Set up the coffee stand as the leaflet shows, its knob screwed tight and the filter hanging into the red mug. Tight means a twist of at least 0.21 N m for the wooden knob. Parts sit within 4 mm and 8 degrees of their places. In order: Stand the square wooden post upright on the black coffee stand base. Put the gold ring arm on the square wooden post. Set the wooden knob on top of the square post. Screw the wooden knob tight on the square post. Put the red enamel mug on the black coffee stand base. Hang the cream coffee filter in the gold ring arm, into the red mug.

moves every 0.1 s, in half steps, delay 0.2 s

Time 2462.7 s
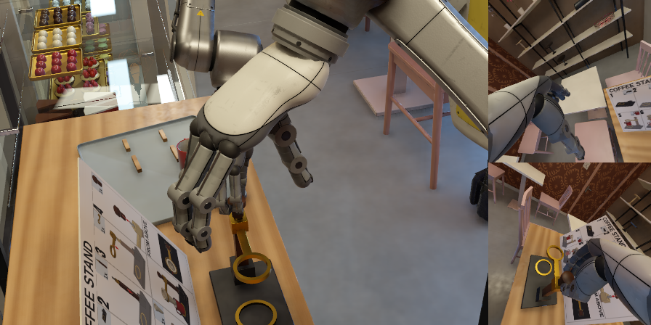C536 R483680471500600500473500404022t515531634i525569635m507570635r489544569e485583568 L491603374500600500583500556104t509510633i525388635m507387635r489387631e575600347

Rt502521493r500500497
Rt501520494i498489497m499490497r500500497
Rt501519494i499491497m500492497r500501497
Rt501517495i499492497m500493497r500501497
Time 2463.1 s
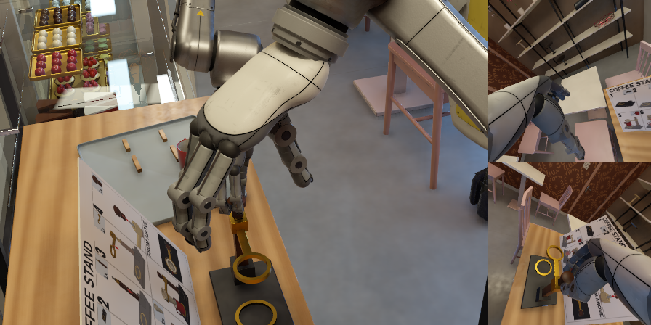C536 R483680471500600500473500404021t515531634i525568635m506569635r489544565e485583568 L491603374500600500583500556104t509510633i525388635m507387635r489387631e575600347

Rt500509498i499496499m500496499r500500499
Rt500501500i499500500m499500500r500499502
Rt500499500m500501500
Ri500501500
Rt500500499m500501500
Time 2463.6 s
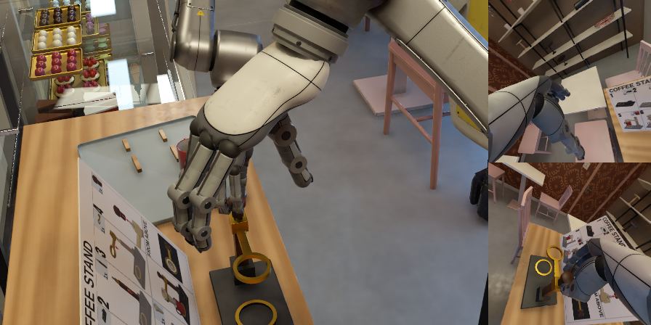C536 R483680471500600500473500404025t515529634i525569635m506570635r489543565e485583568 L491603374500600500583500556104t509510633i525388635m507387635r489387631e575600347

Rt500499500i500501500m500501500
Rt499496500i500505500m500505500
Rt499494500i500507500m500506500r500500503
Rt499497500i500505500m501505500r500500505
hold
Rr500500503
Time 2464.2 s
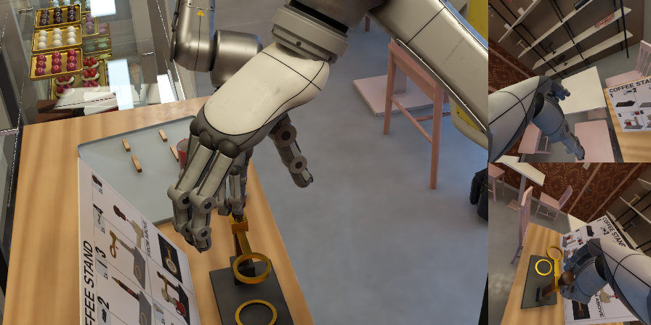C536 R483680471500600500473500404035t514524634i525576635m506576635r489543567e485583568 L491603374500600500583500556104t509510633i525388635m507387635r489387631e575600347

hold
Rr500500501
hold
Rt500503500i500496500m500497500
Rt501504500i500495500m500495500
Ri500495500
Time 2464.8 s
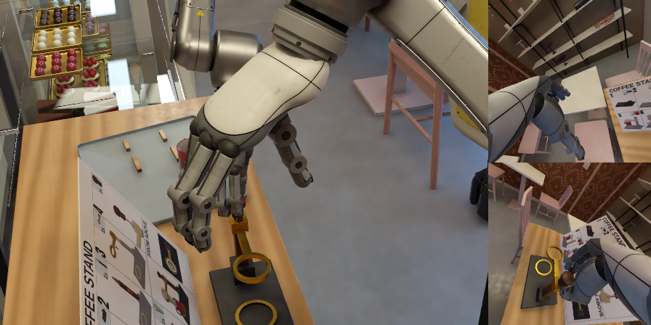C536 R483680471500600500473500404035t514525634i525576635m507576635r489543571e485583568 L491603374500600500583500556104t509510633i525388635m507387635r489387631e575600347

Rt501503500i500495500m500495500
Rt500503500m500496500
Rt500503500
Ri500498499
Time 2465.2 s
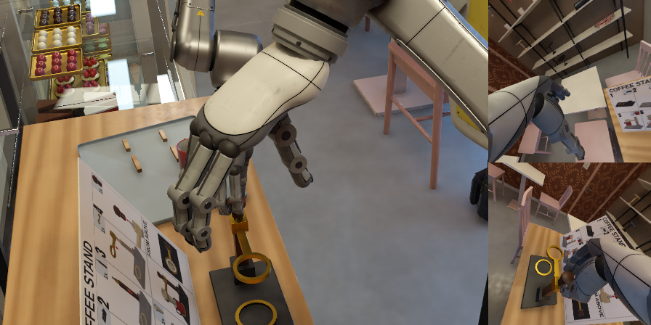C536 R483680471500600500473500404025t515529634i525570636m507570635r489543571e485583568 L491603374500600500583500556104t509510633i525388635m507387635r489387631e575600347

Rt501512497i499493498m500495498r500500498
Rt502520494i499490497m499491496r500500497
Rt502520494r500500497
Rt501519494i498489497m500490496r500500497
Rt501518495m500491497r500500497
Rt501517495i498490497r500500497
Rt501517495m500492497r500501497
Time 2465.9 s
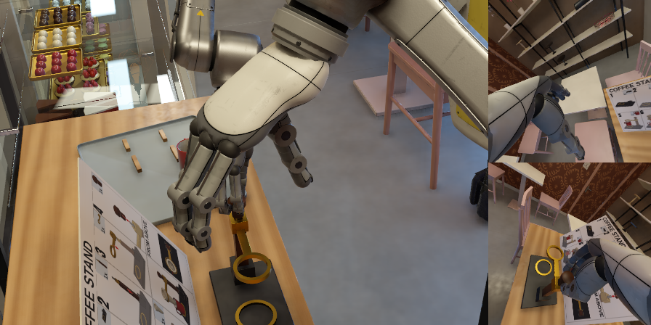C536 R483680471500600500473500404022t515531634i526568635m507569635r489543567e485583568 L491603375500600500583500556104t509510633i525388635m507387635r489387631e575600347

Rt501515496i499491498m500493498r500501497
Rt500508498i499496499m500496499r500500499
Rt500501500i499500500m499500500r500499502
Rt500499500i500501500
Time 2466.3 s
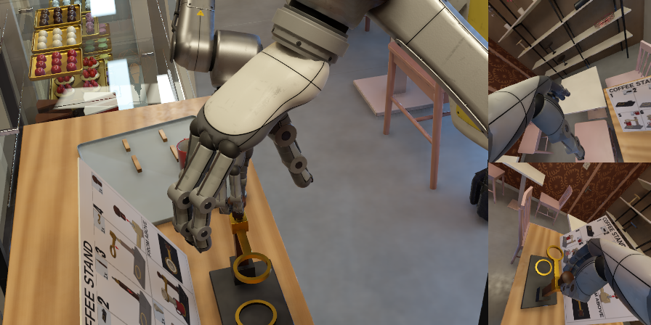C536 R483680471500600500473500404022t515531634i526568636m507569635r489544563e485583568 L491603374500600500583500556104t509510633i525388635m507387635r489387631e575600347

Rm500501500
Rt500499500i500501500
Rm501502500
Rt499496500i500505500m500506500
Rt499495500i500506500m500507500r500500503
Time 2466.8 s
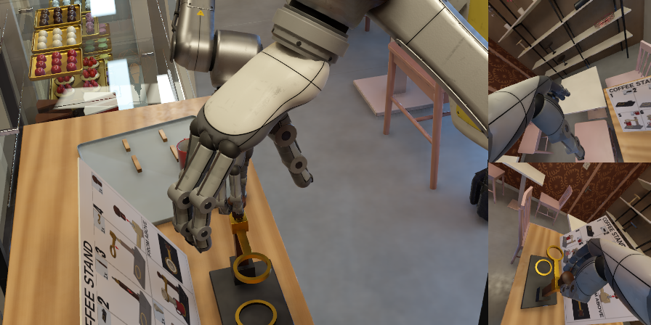C536 R483680471500600500473500404026t515528634i525570636m506571635r489543565e485583568 L491603374500600500583500556104t509510633i525388635m507387635r489387631e575600347

Rt499496500m500505500r500500504
Rt500499500r500500504
Rr500500503
Rt500501500
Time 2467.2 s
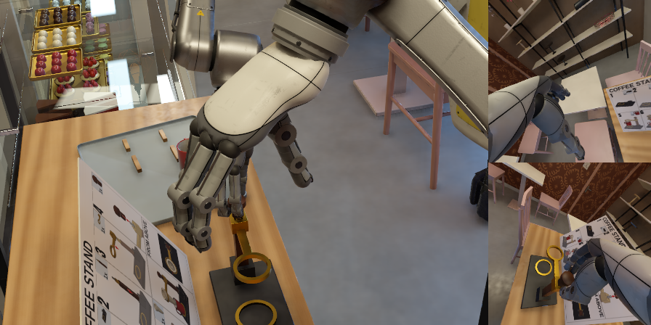C536 R483680471500600500473500404037t514524634i525576636m506577635r489543569e485583568 L491603374500600500583500556104t509510633i525388635m507387635r489387631e575600347

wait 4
Rt501503500i500495500m500496500
Rt501505500i500494500m500495500
Ri500493500m500495500
Rt501504500m500495500
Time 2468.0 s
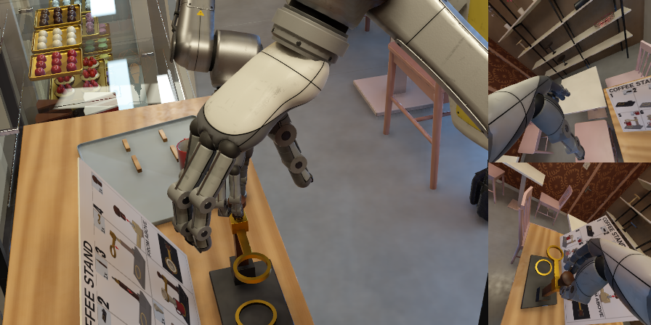C536 R483680471500600500473500404032t515526634i525574636m507575635r489543571e485583568 L491603374500600500583500556104t509510633i525388635m507387635r489387631e575600347

Rt500501500
Rt500507498i499495498m500497498r500500499
Rt501513496i499492497m500495497r500500497
Rt501514496
Rt501514496i499492498m500495498r500500497
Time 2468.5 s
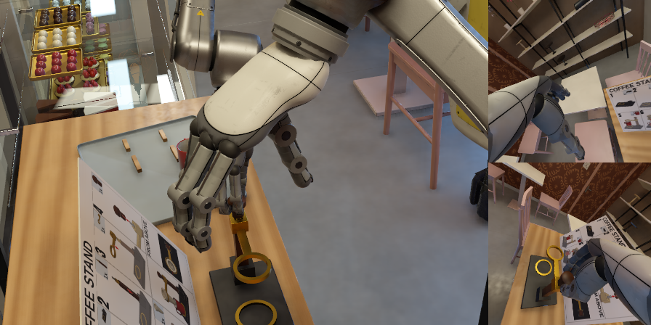C536 R483680471500600500473500404024t515530634i525569636m507570635r489543570e485583568 L491603374500600500583500556104t509510633i525388635m507387635r489387631e575600347

Rt501515496r500500497
Rt501516496i499491498m500494498r500500497
Rt501516496i499490497r500501497
Rt501516496m500493498r500501497
Rt500508498i499495499m500497499r500500499
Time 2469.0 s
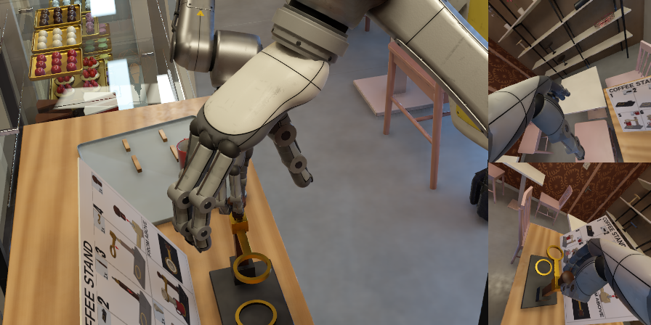C536 R483680471500600500473500404022t515531634i526569636m507569634r489543565e485583568 L491603375500600500583500556104t509510633i525388635m507387635r489387631e575600347

Rt500500499i499500500m499500500r500499502
Rt500499500i499501500m500501500
Ri500501500m500501500
Rt500499500i500501500m500501500
